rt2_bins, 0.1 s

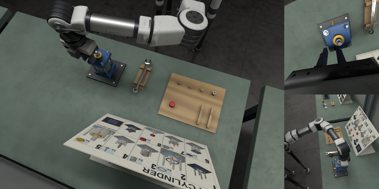R 715 -253 139, 0 -1 -100, 8 100 -1, 26. Base. Camera 970 97 747, -29 -16 -94, -35 94 -5

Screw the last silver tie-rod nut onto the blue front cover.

0 128 128 128 128 128 128 192 128 128 128
